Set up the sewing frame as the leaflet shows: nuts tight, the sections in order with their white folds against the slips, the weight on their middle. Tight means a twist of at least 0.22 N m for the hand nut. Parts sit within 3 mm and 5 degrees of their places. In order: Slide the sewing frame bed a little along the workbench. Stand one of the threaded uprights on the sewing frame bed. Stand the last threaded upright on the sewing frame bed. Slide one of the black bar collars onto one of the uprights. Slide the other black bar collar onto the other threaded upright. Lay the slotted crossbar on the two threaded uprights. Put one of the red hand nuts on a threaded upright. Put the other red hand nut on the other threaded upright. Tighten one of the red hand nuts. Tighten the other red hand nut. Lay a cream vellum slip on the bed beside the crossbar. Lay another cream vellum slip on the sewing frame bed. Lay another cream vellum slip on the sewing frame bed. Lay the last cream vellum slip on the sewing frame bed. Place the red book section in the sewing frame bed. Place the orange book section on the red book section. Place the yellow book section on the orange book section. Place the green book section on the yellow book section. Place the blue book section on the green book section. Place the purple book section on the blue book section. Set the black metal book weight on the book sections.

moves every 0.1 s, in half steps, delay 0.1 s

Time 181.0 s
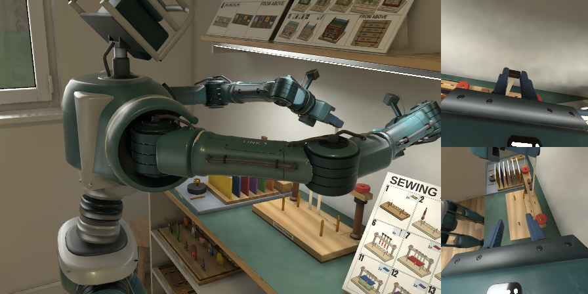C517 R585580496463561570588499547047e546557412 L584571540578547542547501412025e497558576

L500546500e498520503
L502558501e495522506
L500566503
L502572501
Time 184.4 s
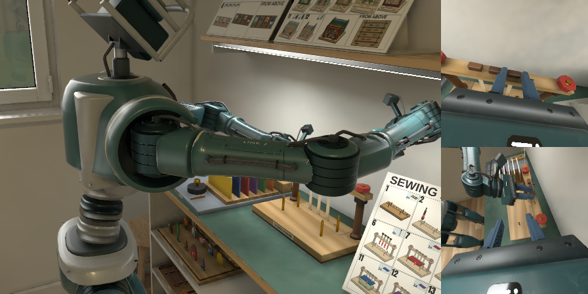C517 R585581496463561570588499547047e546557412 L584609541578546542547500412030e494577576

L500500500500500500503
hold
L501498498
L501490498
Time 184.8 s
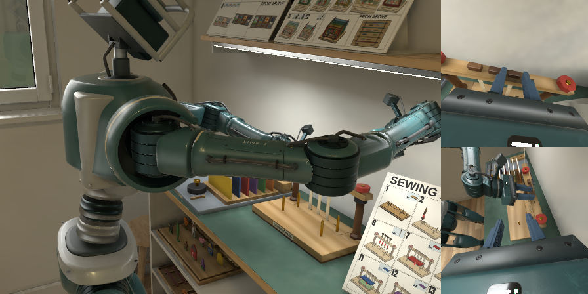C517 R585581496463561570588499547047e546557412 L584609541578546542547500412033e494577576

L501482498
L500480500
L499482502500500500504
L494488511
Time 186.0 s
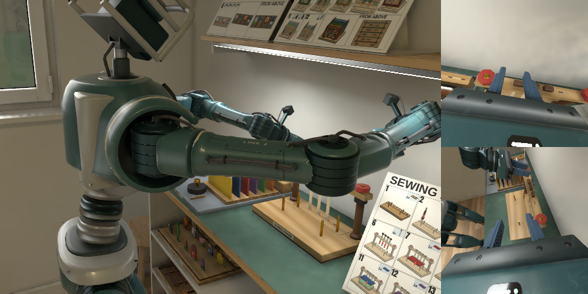C517 R585581496463560570588499547047e546557412 L572600565578547542547501412037e478572598

L453488595499500502500
L455494596
L457498597
L455506596e409488537
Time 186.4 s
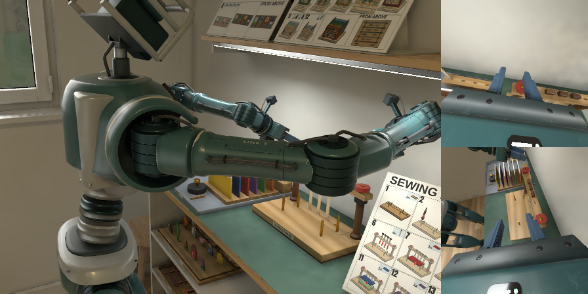C517 R585581496463560570588499547047e546557412 L561597586578547541546501411037e460568610

L453512595e414488528
L453516595499500502500e413492522
L453520595e418492516
L455520593e422490511
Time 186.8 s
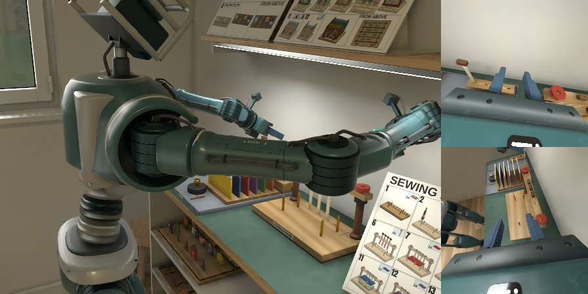C517 R585580496463560570588499547047e546557412 L551599607578548541546500411037e441566616

L457520593
L458520589
L464516578
L472512557
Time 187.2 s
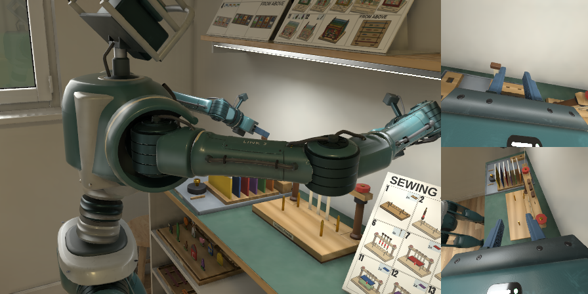C517 R585580496463560570588499547047e546557412 L541604627578548541546500411037e426565618

L485506534
L494502515499500502500
hold
L500500500
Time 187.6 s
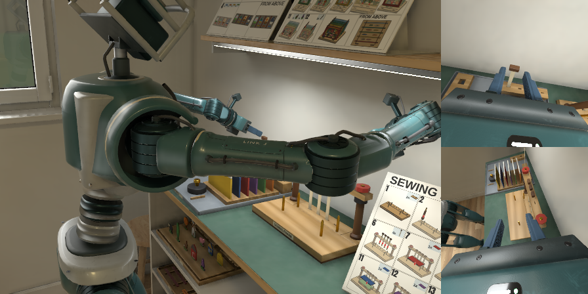C517 R585581496463560570588499547047e546557412 L537605636578548540546500411037e421564617

hold
hold
L506504502
L514510505501500498500
L523518510
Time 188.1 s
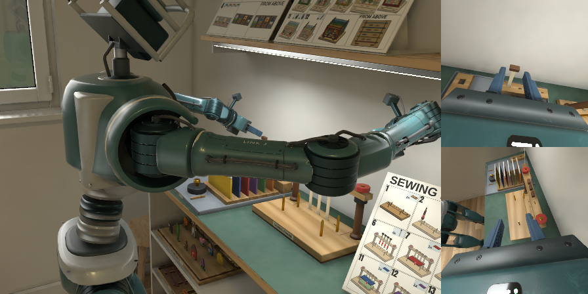C517 R585580496463561570588499547047e546557412 L537606636577549540546500411037e421564617

L528520513
L526516512
L517510508
L508506503
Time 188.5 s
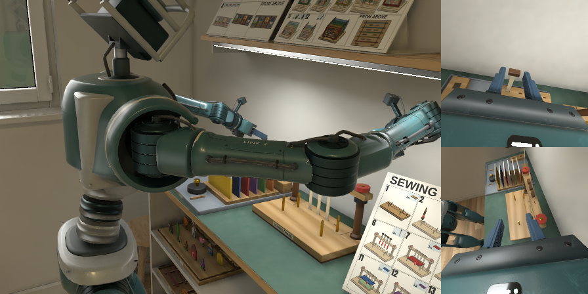C517 R585581496463561570588499547047e546557412 L543610638578548541546500411037e427566618

hold
hold
L500500500500502500463
hold
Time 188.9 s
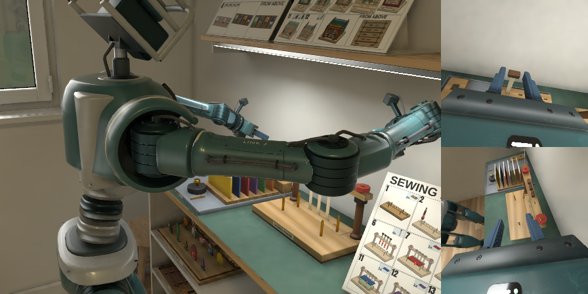C517 R585581496463561570588499547047e546557412 L544610639578548541546500411037e428567617

hold
hold
hold
hold
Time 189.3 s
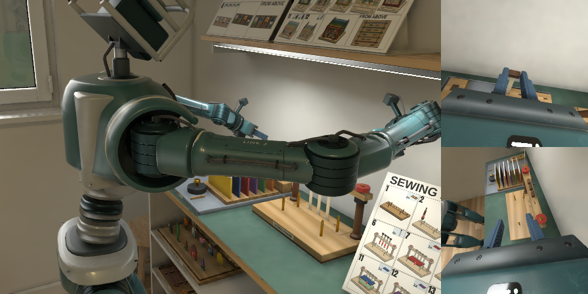C517 R585581496463561570588499547047e546557412 L544610639578548540545500411025e428567617

L500498500
L500490500
L500480500
L500470500
L500466500
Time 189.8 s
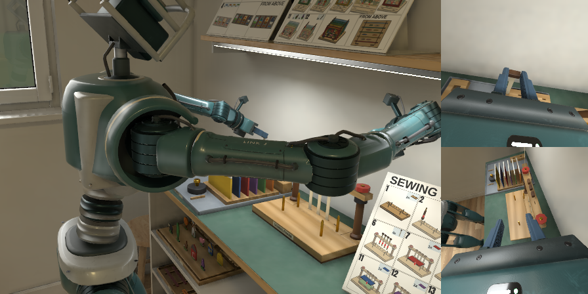C517 R585581496463561570588499547047e546557412 L544607639578548540546500411025e427566618

L500468500
L500468500e499482502
L500470500
L500476500
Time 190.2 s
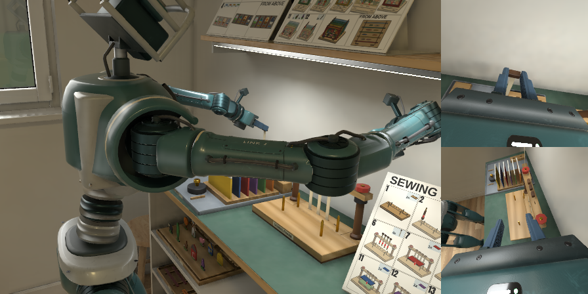C517 R585581496463561570588499547047e546557412 L544600639578548540545500411025e426563618

L500488500
hold
hold
hold
L500490493
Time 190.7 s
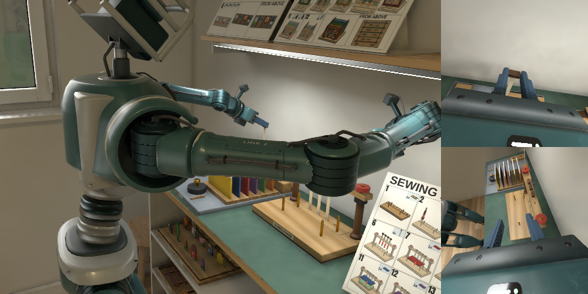C517 R585581496463561570588499547047e546557412 L544598639578548540545500411025e426562618

L502478481
L503466457501498498500
L502456434
L504452415
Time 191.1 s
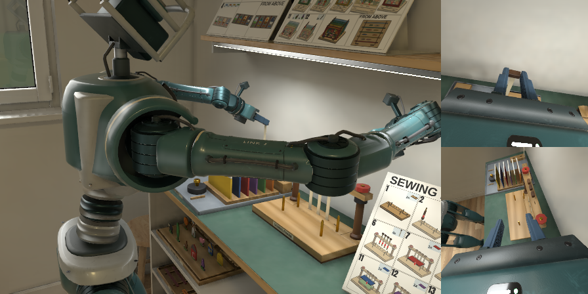C517 R585580496463561570588499547047e546557412 L544593634578547541546500411025e426561618

L506450409
L504452408
L505450406
Re500502500 L505452406e549480495
